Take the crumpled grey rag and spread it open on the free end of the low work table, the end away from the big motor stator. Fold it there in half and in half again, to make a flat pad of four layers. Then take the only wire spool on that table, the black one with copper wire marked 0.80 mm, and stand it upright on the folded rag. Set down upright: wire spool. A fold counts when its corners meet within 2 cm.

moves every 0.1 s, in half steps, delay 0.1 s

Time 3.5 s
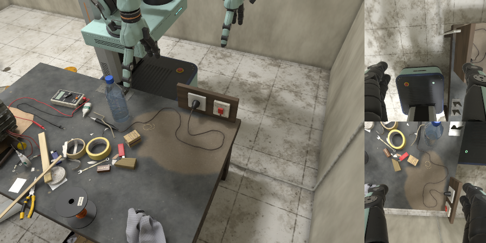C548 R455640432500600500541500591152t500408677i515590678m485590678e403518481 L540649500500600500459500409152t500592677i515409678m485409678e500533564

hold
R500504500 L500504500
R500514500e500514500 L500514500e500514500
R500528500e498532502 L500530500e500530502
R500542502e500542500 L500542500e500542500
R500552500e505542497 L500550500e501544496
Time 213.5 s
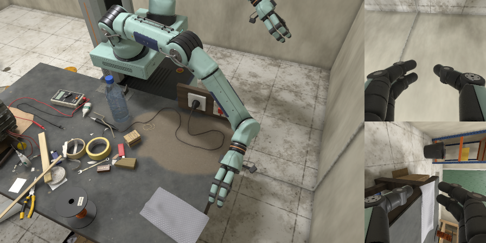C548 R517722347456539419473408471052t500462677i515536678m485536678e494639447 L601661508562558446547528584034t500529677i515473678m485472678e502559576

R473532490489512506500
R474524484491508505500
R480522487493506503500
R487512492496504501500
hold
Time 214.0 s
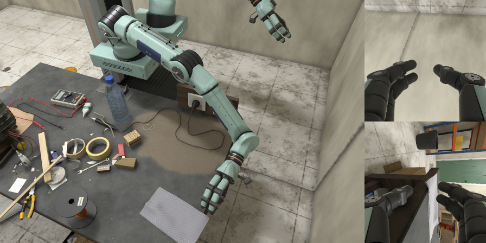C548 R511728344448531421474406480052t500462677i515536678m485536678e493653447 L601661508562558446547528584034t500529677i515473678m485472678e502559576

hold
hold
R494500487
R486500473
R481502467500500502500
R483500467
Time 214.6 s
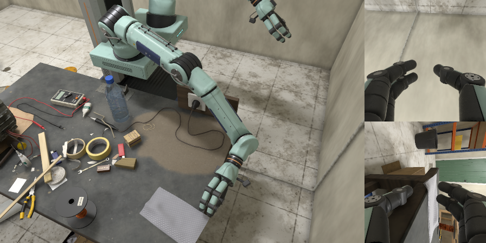C548 R509728341448531421474405480052t500462677i515536678m485536678e491656445 L601661508562558446547528584034t500529677i515473678m485472678e502559576

R483502469
R484502471
R491500482
hold
hold
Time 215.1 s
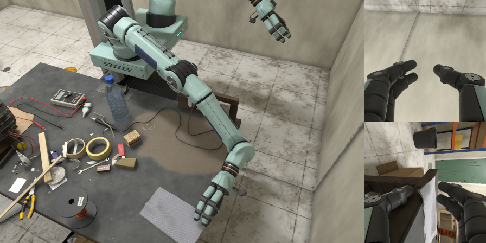C548 R505729334447531421475405480052t500462677i515536678m485536678e488660443 L601661508562558446547528584034t500529677i515473678m485472678e502559576

R500500500
R500500500t500502500i500499500m500499500
R500498500t500505500i500496500m500495500
Rt500505500
R500496500t500505500i500496500m500495500
R500496500500500498500t500505500i500496500m500495500
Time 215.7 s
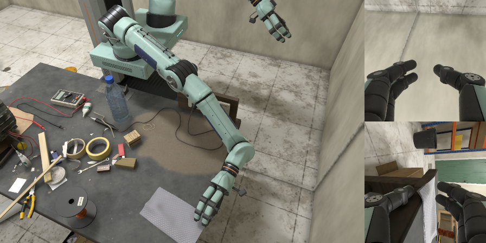C548 R505728334448531420475405480044t500466677i515533678m485532678e488660443 L601661508562558446547528584034t500529677i515473678m485472678e502559576

R500494500t500505500i500496500m500495500
Rt500505500i500496500m500495500
R500496500t500505500i500496500m500495500
R500496500t500505500i500496500m500495500
Rt500505500i500496500m500495500
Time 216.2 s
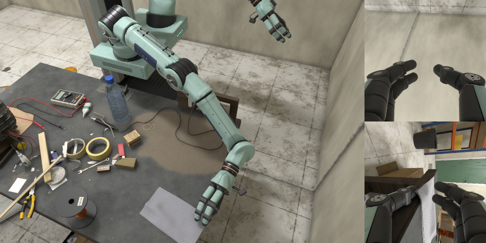C548 R505727334448531420474406480031t500473677i515527678m485525678e488658443 L601661508562558446547528584034t500529677i515473678m485472678e502559576

R500498502t500505500i500496500m500495500
R500496500t500505500i500496500m500495500
R500494500t500506499i500496500m500495500
R500496500t500506499i500496500m500495500
R500496500t500505500i500496500m500495500
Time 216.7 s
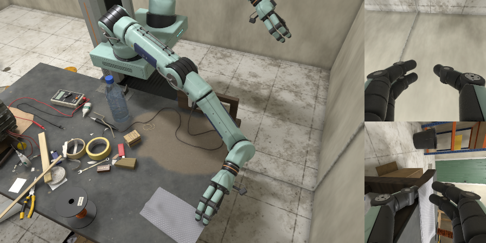C548 R505727334448531420474406480018t500480677i515522678m485518678e488657443 L601661508562558446547528584034t500529677i515473678m485472678e502559576

R500496500t500505500i500496500m500495500
R500496500t500505500i500496500m500495500
Rt500506500i500496500m500495500
Rt500506499i500496500m500495500
R498498500t500506499i500496500m500495500
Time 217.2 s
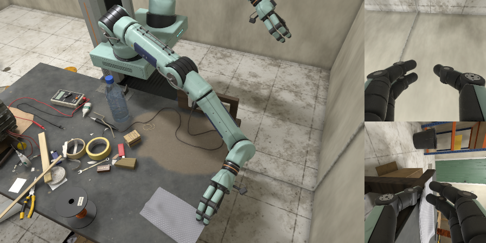C548 R505726334448531420474406480005t500487677i515516678m485511678e488656442 L601661508562558446547528584034t500529677i515473678m485472678e502559576

Rt500506500i500496500m500495500
Ri500496500m500494500
Rt500503499i500495500m500493499
Rt500501499i500494500m500497499
Ri500494499
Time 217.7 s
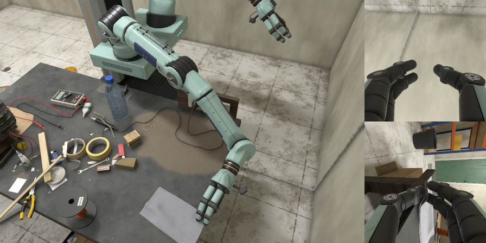C548 R505725334448531420474406480000t500488678i515512679m485509680e488656442 L601661508562558446547528584034t500529677i515473678m485472678e502559576

Ri500493499
Ri500493499
Ri500493499
Rt500506497i500496498m500494497
Rt500518492i500488494m500485493
Rt500528485i500480489m500477489
Rt500533481i500475487m500473486
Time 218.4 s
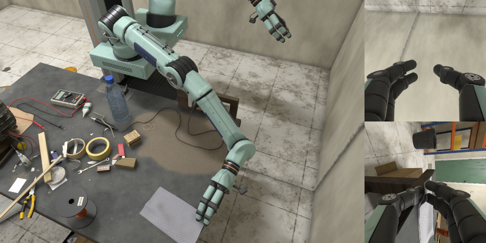C548 R505725334448531420474405480000t500489677i515508678m485509679e488656442 L601661508562558446547528584034t500529677i515473678m485472678e502559576

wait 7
R500498500496500497500
R500494502493502495500
R500488502487506490500
R500482502480508485500t500527485i500480490m500477489
R498474502471510477500t500522489i500483492m500482492
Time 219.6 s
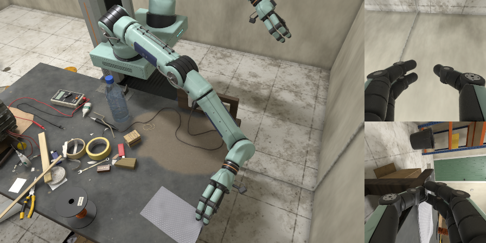C548 R505724334447528420468406488000t500490677i515508678m485507678e489655443 L601661508562558446547528584034t500529677i515473678m485472678e502559576

R495466503464512472500t500517492i500487494m500486494
R491464507460512469500t500520490i500485493m500484493
R486466510458512469500t500523488i500482492m500481491
R484468512459510467500t500526486i500480490m500479490
R482470513459510467500t500528484i500478489m500477488
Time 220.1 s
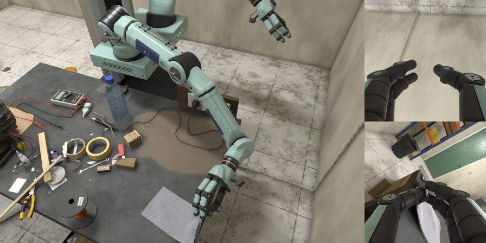C548 R502715336445515418445420523000t500490677i515508678m485507679e492651446 L601661508562558446547528584034t500529677i515473678m485472678e502559576

R477470515459508465500t500531482i500476488m500475487
R477472517461506464500
R473474518465506464500e519472519
R471478520467504462500
R469480519468504460500
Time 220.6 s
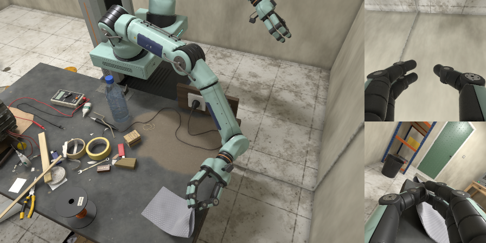C548 R496707340443504418426455549000t500490677i515508678m485507678e497643450 L601661508562558446547528584034t500529677i515473678m485472678e502559576

R468482521470504459500
R468488521474504461500
R470490522475502464500
R473496518478502470500i500476487
R479496515484502475500
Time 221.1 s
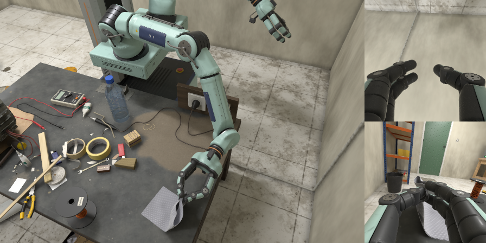C548 R488704346444503418417497556000t500490677i515508678m485507678e500634455 L601661508562558446547528584034t500529677i515473678m485472678e502559576

R486498510488502484500t500529483i500478488m500477488
R491498505493502491500t500523487i500482491m500481490
R496502501497502495500t500518491i500486494m500486493
Rt500515493i500488495m500488495
hold
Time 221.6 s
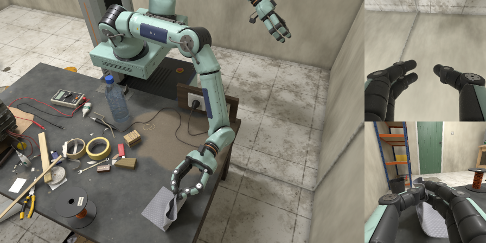C548 R485703347443503418419511557000t500490677i515508678m485507678e501633457 L601661508562558446547528584034t500529677i515473678m485472678e502559576

hold
hold
hold
hold
hold
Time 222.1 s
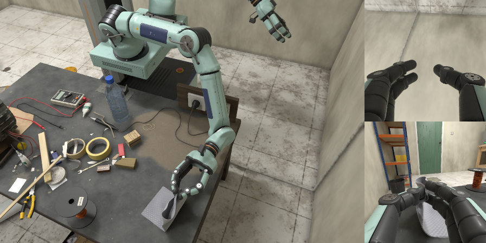C548 R485704347443503418419511557000t500490677i515508678m485507679e501633456 L601661508562558446547528584034t500529677i515473678m485472678e502559576

R497500504498502498500
R495500505497502493500
R491500509492500487500
R484500512487500480500
R479502517482502473500
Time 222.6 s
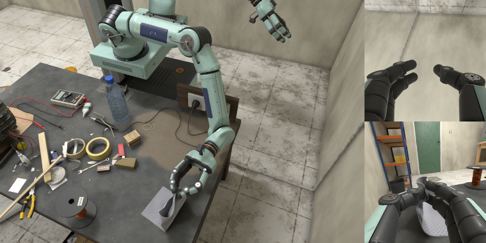C548 R483704349442504418420519557000t500490677i515508678m485507679e502632458 L601661508562558446547528584034t500529677i515473678m485472678e502559576

R477506519481504467500
R475510520482504461500t500517492i500487494m500486494
R475510520486504457500m500487494
R475512520493506454500m500486494
R477514519497506453500t500516492m500487494
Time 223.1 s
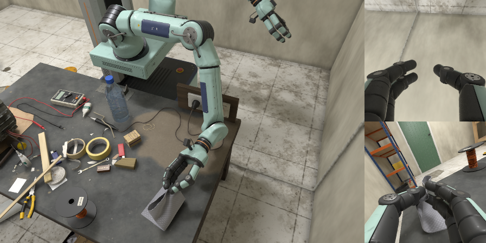C548 R477706354442512419435553554000t500490677i515508678m485507679e503625462 L601661508562558446547528584034t500529677i515473678m485472678e502559576

R477516519502508452500t500517492m500486494
R477518517506512448500
R479520515506514448500t500520490i500484493m500484492e461432478
R478522513508516449500t500523488i500482491m500482491e456436473
R478524511510518451500t500522489i500483492
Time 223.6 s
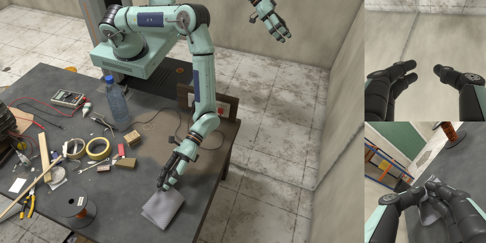C548 R471712359447539425471574560000t500490677i515508678m485507679e496609458 L601661508562558446547528584034t500529677i515473678m485472678e502559576

R481524507509518455500t500523488i500482491
R487524506508516461500t500525486i500480490m500480490
R489518504507514469500t500528484i500478489m500477488
R493512503505510479500t500531482i500476488m500475487
R496508501504506486500t500529484i500477489m500477488
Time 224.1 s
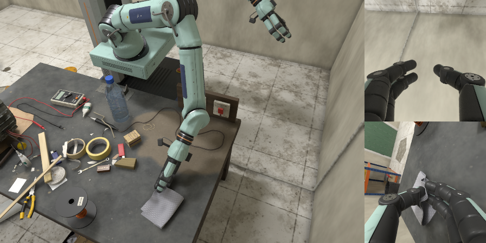C548 R467718361454562436507574566000t500490677i515508678m485507679e487601453 L601661508562558446547528584034t500529677i515473678m485472678e502559576

Rt500523487i500482491m500481490
R498500500502502498500t500518491i500486494m500485493
Rt500515493i500488495m500488495
R498498500500500500500
hold
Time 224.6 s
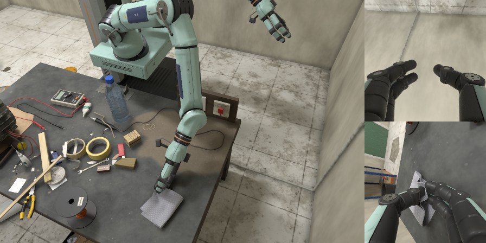C548 R467719361456565438512573568000t500490677i515508679m485507679e485600452 L601661508562558446547528584034t500529677i515473678m485472678e502559576

R500500500
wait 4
R500498498t500514493i500489495m500489495
R498496498t500504496i500498497m500499497
R499494496t500489499i500512499m500513499
R499494496t500481500i500520500m500521500
